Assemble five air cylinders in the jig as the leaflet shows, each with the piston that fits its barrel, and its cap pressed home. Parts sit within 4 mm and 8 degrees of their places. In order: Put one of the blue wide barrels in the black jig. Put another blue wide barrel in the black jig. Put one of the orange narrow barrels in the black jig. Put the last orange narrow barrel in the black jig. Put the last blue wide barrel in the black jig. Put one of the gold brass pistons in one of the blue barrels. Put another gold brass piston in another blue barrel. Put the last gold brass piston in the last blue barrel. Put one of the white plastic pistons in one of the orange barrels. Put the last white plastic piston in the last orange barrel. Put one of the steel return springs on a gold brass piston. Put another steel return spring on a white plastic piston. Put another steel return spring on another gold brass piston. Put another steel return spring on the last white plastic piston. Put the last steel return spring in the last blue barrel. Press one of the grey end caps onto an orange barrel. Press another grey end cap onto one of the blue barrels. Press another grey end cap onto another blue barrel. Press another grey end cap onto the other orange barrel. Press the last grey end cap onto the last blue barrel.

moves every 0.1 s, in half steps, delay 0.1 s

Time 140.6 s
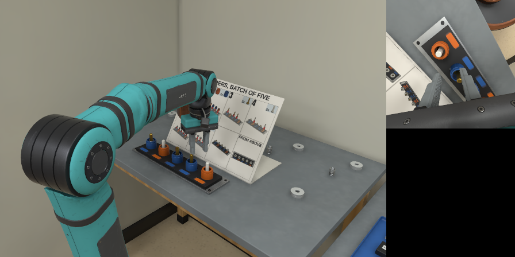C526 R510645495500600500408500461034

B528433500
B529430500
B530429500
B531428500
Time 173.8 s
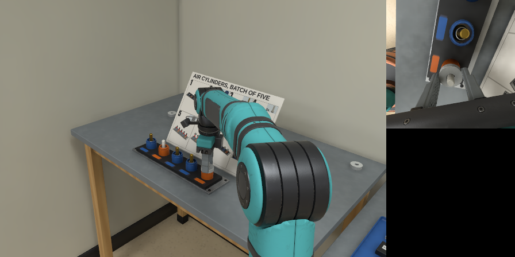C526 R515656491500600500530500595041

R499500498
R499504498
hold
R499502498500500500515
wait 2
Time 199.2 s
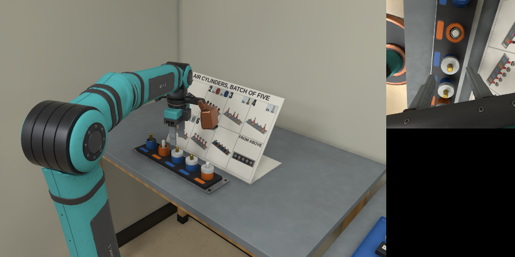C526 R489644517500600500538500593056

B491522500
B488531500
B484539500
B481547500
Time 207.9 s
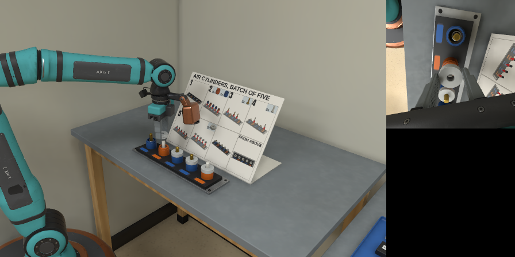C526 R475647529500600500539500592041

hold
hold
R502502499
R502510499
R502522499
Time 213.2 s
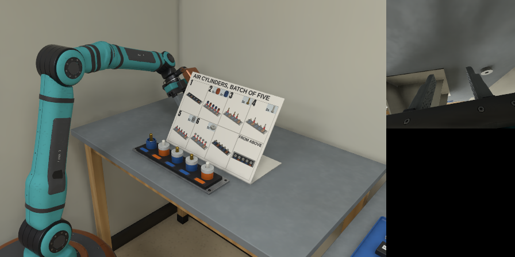C526 R501654612549579463561500579056

R647514488504508502500
R645514484504508502500
R642514485504508502500
R639516486503508503500
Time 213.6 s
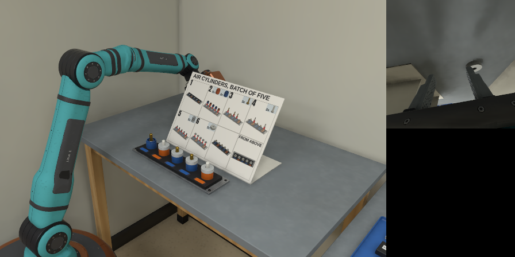C526 R526657611545581462565500576056

R620518489504508501500
R593520492
R557514494501504499500
hold
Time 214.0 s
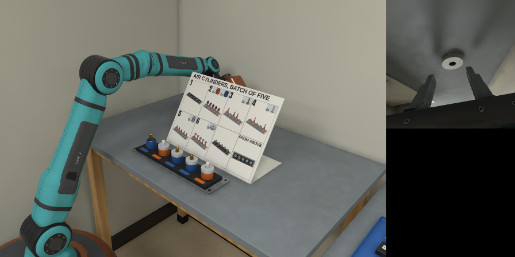C526 R545661610542582461568500573056

R508500497
hold
hold
R494500500
R490506502
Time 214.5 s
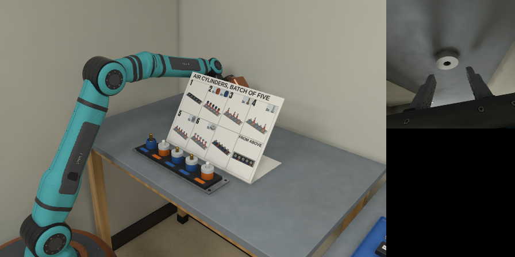C526 R548661610542582461568500573056

R490514502
R493520502
R499522499
R497520497
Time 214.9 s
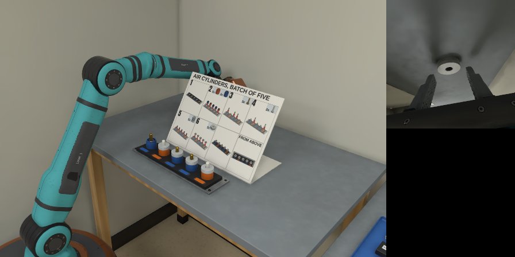C526 R546664610542582461568500573056

R498512496
hold
hold
R500496497500500500476
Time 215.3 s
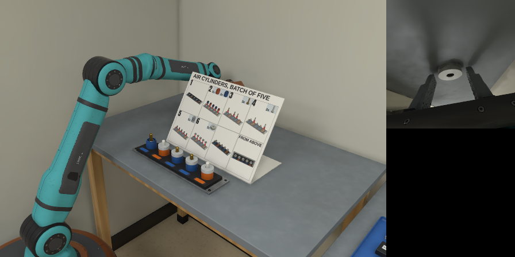C526 R546667610542582461568500573056

hold
hold
hold
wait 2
R493482499
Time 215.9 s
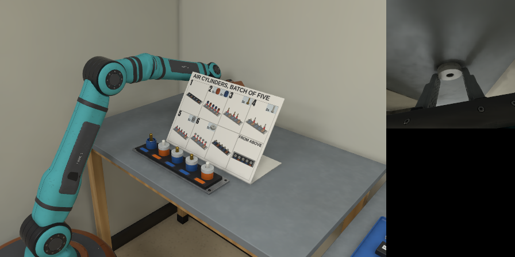C526 R546666610542582461568500573041

R479466499
R445458503500496500500
R408462504499494499500
R380470504497492497500
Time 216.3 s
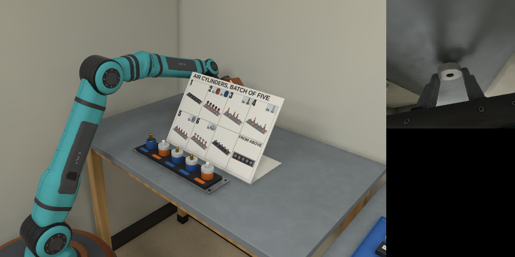C526 R542662611543582461568500574041

R366472503497494494500
R363478499497494497500
R361484499497494497500
R361486498497492500500
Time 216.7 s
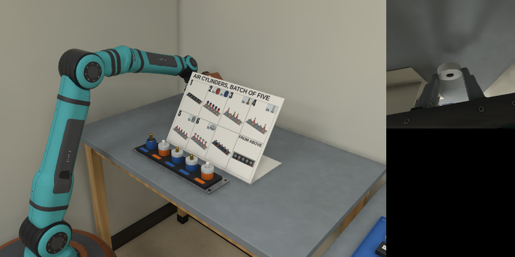C526 R520658611547580461564499576041

R359486499499492499500
R359484489500492500500
R362482479500492500500
R372476455501492501500
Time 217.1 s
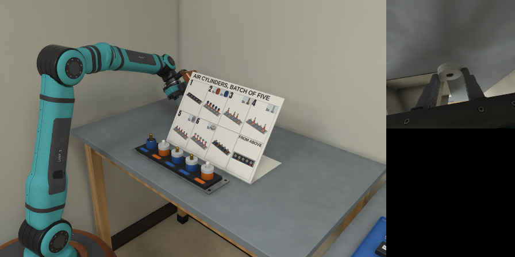C526 R496656611550578463561499580041

R384470436500492503500
R402466408500492503500
R417464390498492501500
R436466375500492500500
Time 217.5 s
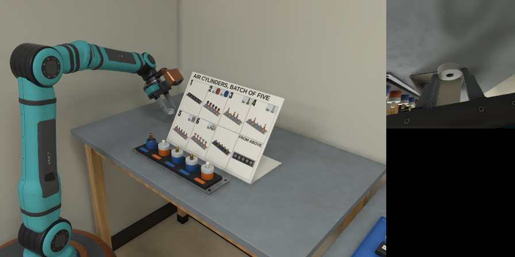C526 R477652600551579465556500583041

R449468370501492502500
R463476365501494502500
R472480361500494503500
R480484359501494504500
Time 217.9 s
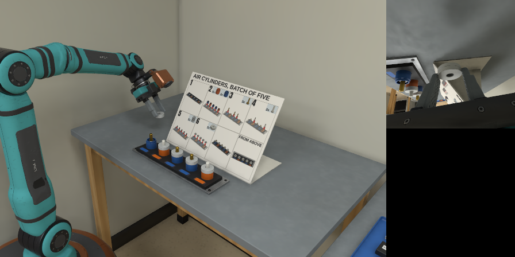C526 R469647578552579468553499585041

R484484360502494503500
R487486358503494505500
R491488361502494503500
R495496383502494503500
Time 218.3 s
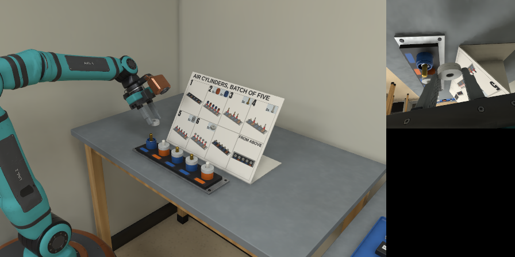C526 R466645555551581471549499587041

R496504412501496502500
R497506450
hold
hold
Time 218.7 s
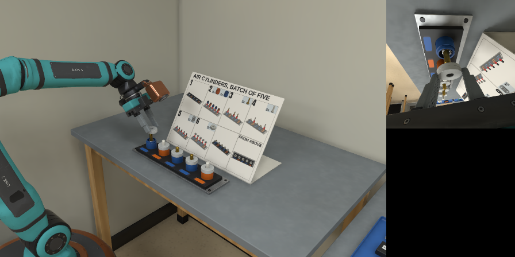C526 R466646540551582473547499588041

R499498498
hold
R497498499
R495502503
R492506505
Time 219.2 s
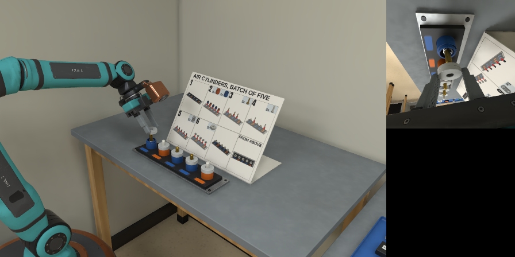C526 R466646540551582473547500588041

R492510505
R495510503
R497508502
hold
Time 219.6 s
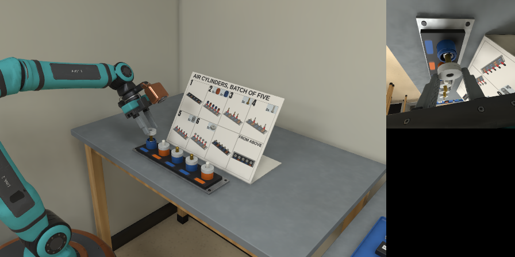C526 R465647541551582473547500588041

hold
hold
R499510498
R499522498
R499532498
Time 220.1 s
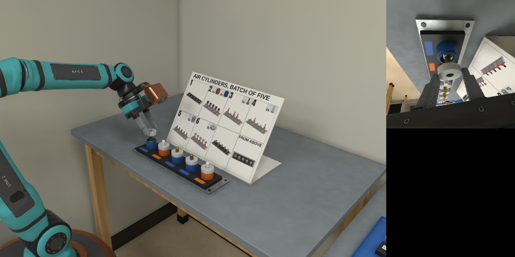C526 R465648541551582473547500588041

R500534500
R500532500
R500530500
R498522501
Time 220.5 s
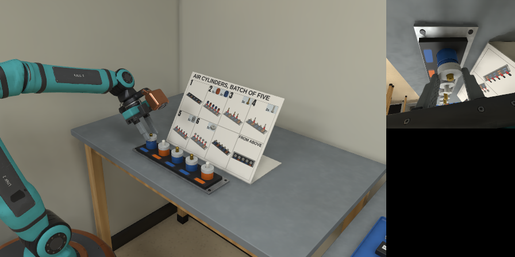C526 R465654541551582473547500588041

R500516500
R499504498
R499492498
R499488498
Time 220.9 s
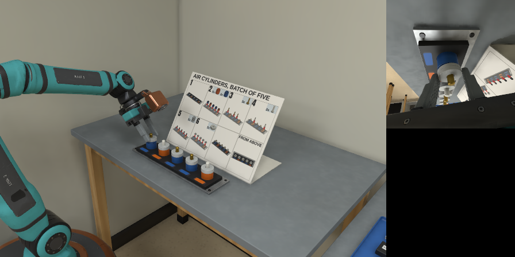C526 R465655541551581472547500588042

hold
hold
hold
hold
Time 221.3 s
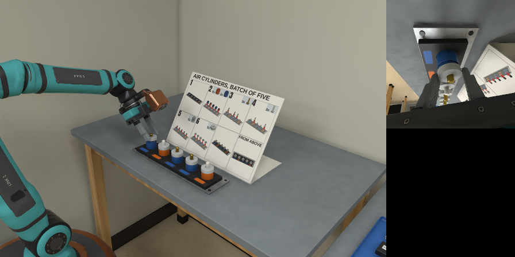C526 R465654541551582473547500588042

R499494498506500501500
R499492498510500501500
R498492497516500499500
R499494498516500499500
R499496498512500500500
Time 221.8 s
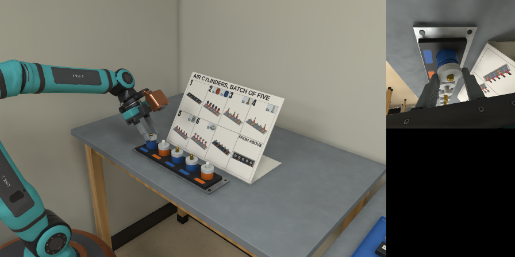C526 R465653541550583477547496588042

hold
hold
hold
R496500498
R496502498
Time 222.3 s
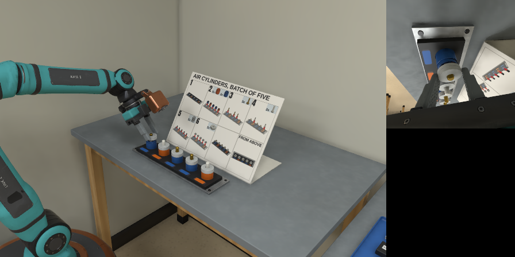C526 R465653541550584481547491588042

R496506498
R497508499
R498510501
R498508501
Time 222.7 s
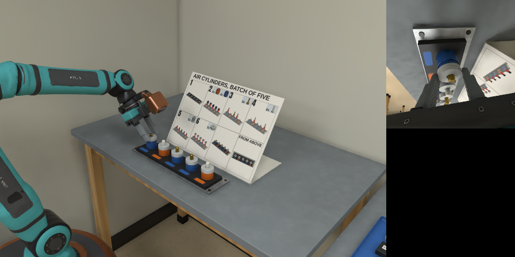C526 R465654541550584481547491588042

hold
hold
hold
R499502498
R499508498
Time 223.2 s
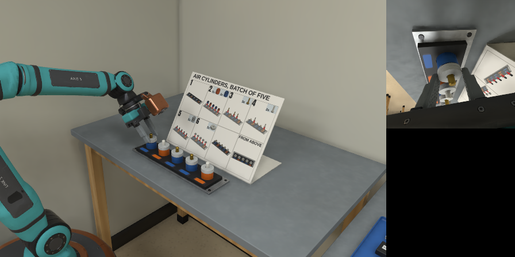C526 R465656541550584481547491588042

R501512497
R501512497
hold
hold
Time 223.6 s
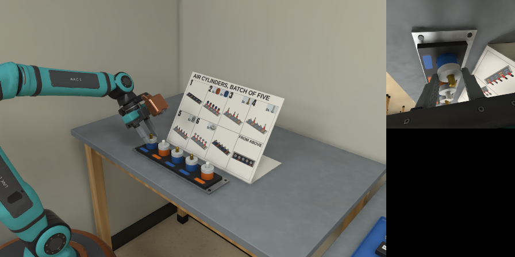C526 R465656541551584481547491588042

R499500498
R498492497
R498490497
hold
R497492499
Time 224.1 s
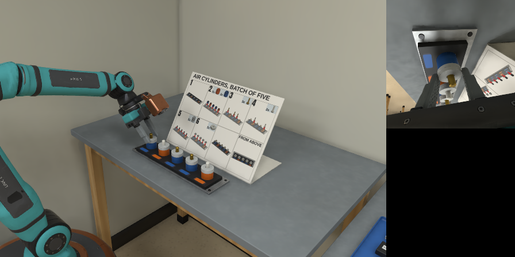C526 R465656541550584481547491588042

hold
hold
hold
R497500499
R497504499
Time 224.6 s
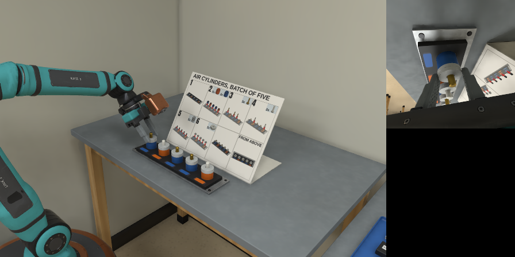C526 R465655541550584481547491588042

hold
R497502499500500500515
hold
hold
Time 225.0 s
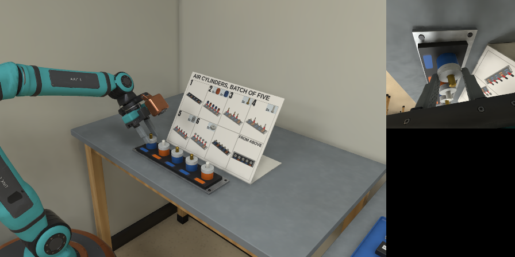C526 R465656541550584481547491588052

hold
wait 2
R499478498
R499452498
R494422501
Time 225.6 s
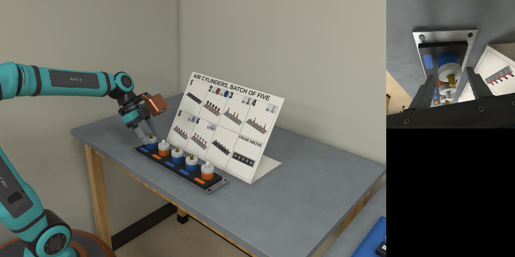C526 R465656541550584481547491588057

R485402507
R474396511
R464398515
R466414514
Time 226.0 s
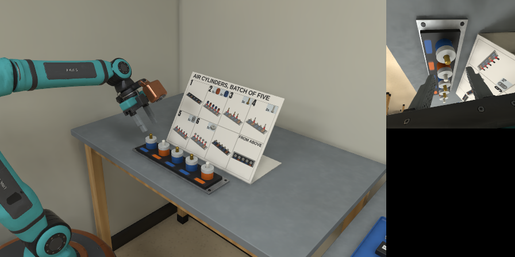C526 R463641542551584481547491588057

R471434513
R484460508
hold
hold
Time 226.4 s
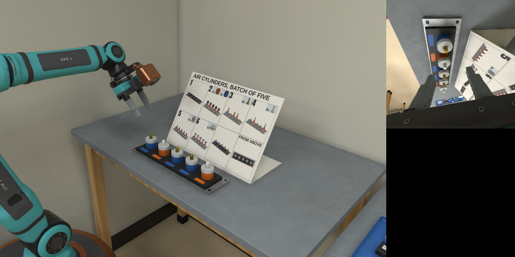C526 R458629544551584481547491588057

hold
hold
R497498499
hold
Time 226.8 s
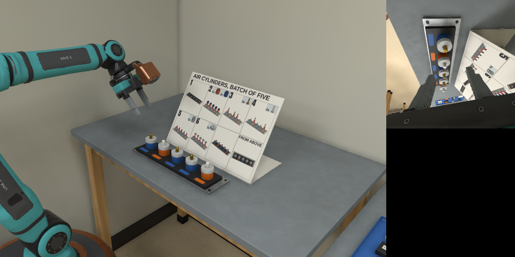C526 R458628544550584481547491588057

hold
hold
hold
hold
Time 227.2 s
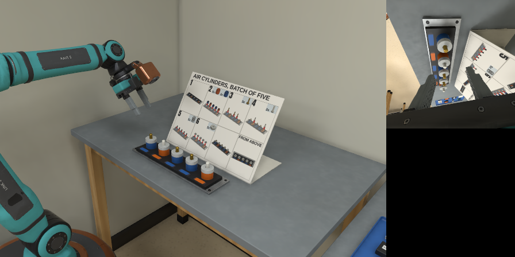C526 R458628544550584481547491588057

done
